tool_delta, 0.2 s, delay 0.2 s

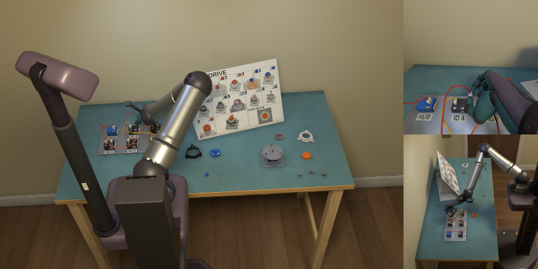R -386 1344 1393, -54 83 16, 26 -1 97, 2, tips 18 34 107, 19 57 108, 7 45 63, -10 43 56, -22 42 51. Base. Camera 1429, -5 72 69, 100 7 0

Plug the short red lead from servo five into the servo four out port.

R487502519516515478498t502514492i502487492m500500501r500500500l501500500 B500500500
